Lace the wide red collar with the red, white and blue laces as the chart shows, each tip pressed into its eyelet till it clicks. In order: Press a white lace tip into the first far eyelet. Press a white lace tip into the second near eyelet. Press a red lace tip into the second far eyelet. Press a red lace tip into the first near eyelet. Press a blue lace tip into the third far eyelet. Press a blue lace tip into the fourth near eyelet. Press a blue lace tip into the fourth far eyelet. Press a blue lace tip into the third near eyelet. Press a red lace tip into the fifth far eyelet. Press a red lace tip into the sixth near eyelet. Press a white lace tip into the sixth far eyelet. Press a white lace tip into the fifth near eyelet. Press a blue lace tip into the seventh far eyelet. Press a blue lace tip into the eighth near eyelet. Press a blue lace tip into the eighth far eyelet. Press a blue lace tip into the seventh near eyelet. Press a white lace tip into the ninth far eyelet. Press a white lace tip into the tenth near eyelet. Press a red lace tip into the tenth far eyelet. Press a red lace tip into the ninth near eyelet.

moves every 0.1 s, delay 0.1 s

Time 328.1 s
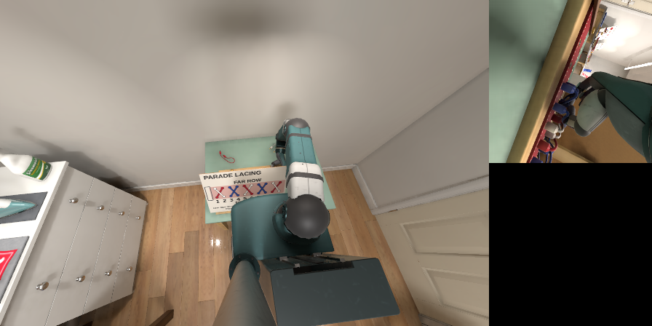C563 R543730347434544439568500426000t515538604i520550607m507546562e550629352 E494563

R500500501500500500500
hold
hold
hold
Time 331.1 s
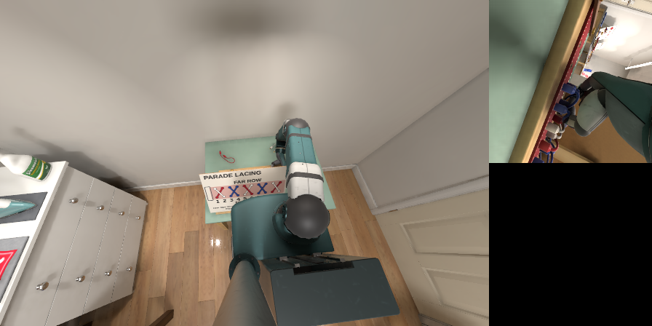C563 R543730347434545440567500426000t515538605i519550607m507545562e550629351 E494563

hold
hold
hold
hold
hold
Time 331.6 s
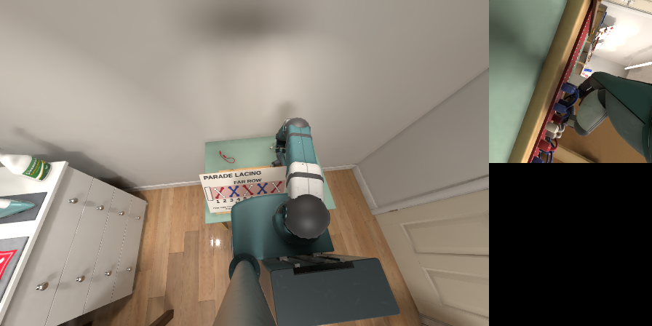C563 R543730347434544440567500426000t515538605i519549607m507545562e550629351 E494563

hold
Rt503505499i501494496m500499501
R500500500t503500500i500502498m500500502
R500499501t503494502i499511500m500499506
R500498501t502493501i497513500m500497509
R502493501t501493501i497512501m500498508
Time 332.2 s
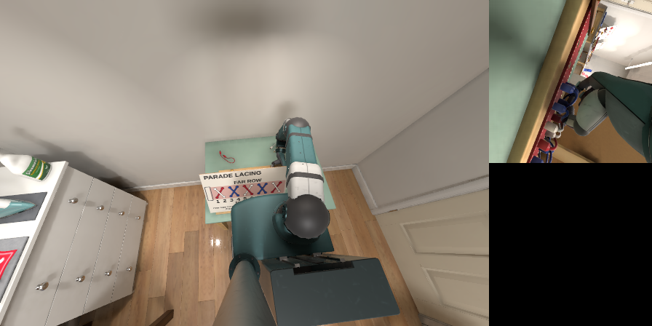C563 R543730347434545440567500426000t516536606i520553607m507545565e551628351 E494563

R504488502499501500500i498506500m500500506
R505480505t500498500i499501500
R505477507502501501500
R505485513510498508500t500501500
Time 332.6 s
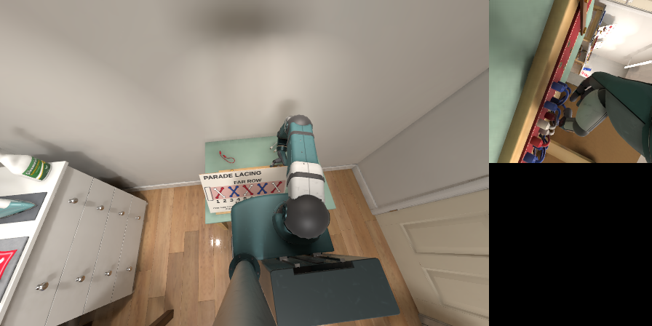C563 R544725348433544440566499425009t517530606i518564608m507543573e552624351 E494563

R505496519518494515500
R505502522524489519500
R505503521527486519500
R505504520529484518500
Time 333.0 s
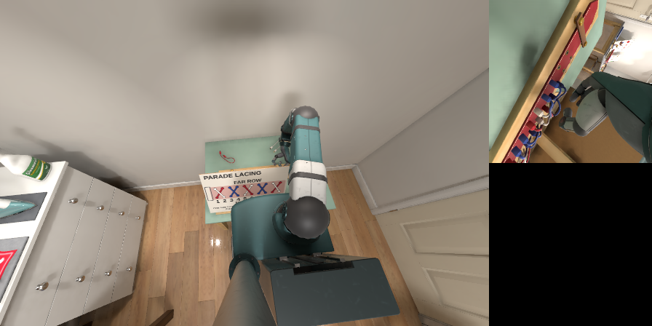C563 R546722355429544445570528434008t518530606i518563608m507544574e554613352 E494563

R505504520529481516500
R504504520528479514500
R504504520527477512500
R504504520527476510500
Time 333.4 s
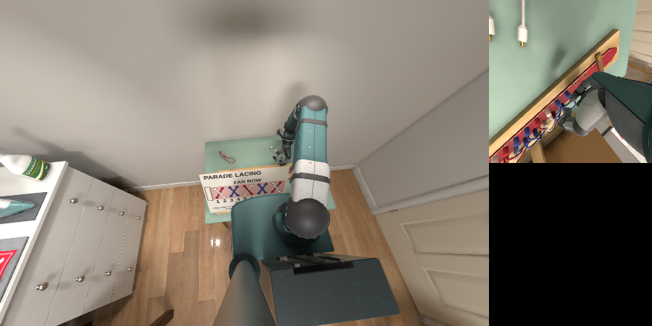C563 R548724364433550445570566473008t518531606i518563608m507544574e555601351 E494563

R504503521526475508500
R504503521526473505500
R504504520526472503500
R503504519525472501500
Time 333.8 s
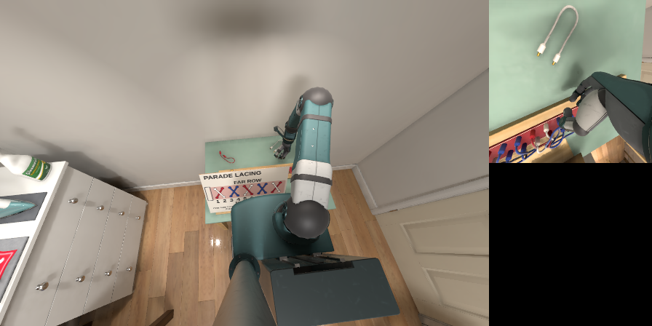C563 R551726372447563444561575526008t518531606i518563608m507544574e555593349 E494563

R503503519524472499500
R504503520524471496500
R504503520523471494500
R503504519522471492500
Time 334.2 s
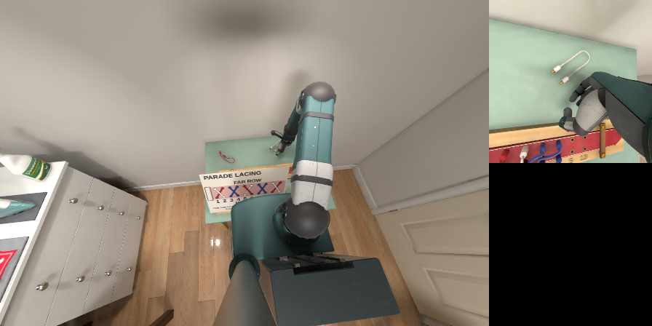C563 R553728381470582452541557572008t518531606i518563608m507544574e554588348 E494563

R503505518522472490500
R503506518522472487500
R503507517522473486500
R502509515520476485500
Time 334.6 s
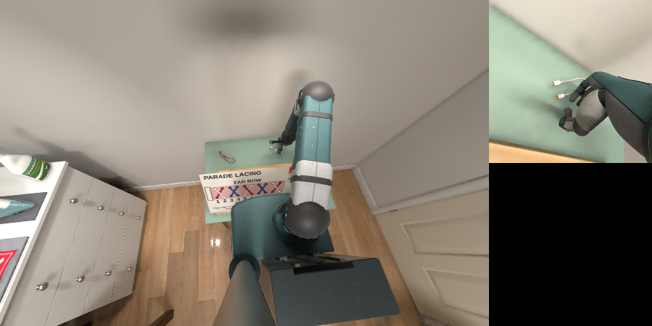C563 R556730390500597474510526596008t518531606i518563608m507544574e552588349 E494563

R501510512517480485500
R501510510512486489500
R501509508508492493500
R501506505
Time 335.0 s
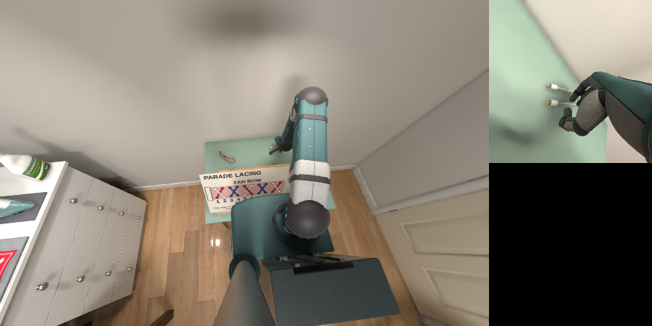C563 R558734397523597501484503599008t518531606i518563608m507544574e551595350 E494563

hold
hold
hold
hold
R498501498t500496500i500503500
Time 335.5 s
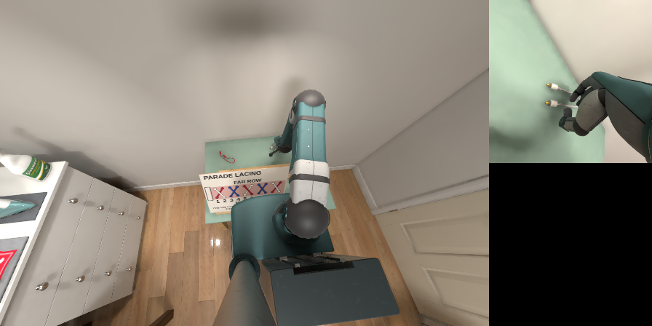C563 R558735398526597505481500598008t518531606i518563608m507544574e551597351 E494563

R496501497500499500500
R497501497
hold
hold
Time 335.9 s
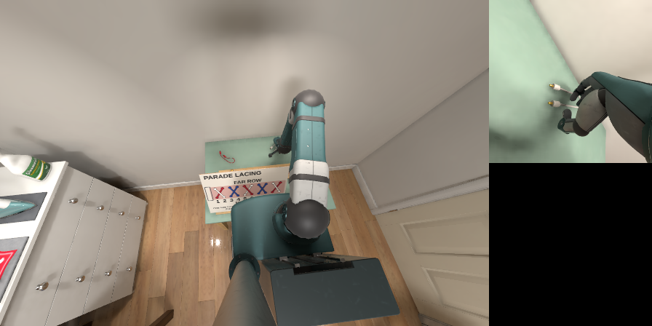C563 R557736397526597505480500598013t517527606i518566608m507544574e551597351 E494563

R500500501
R500501501t500505500i500495500
R500505500
R500509500i500495500
R500513500i501495500
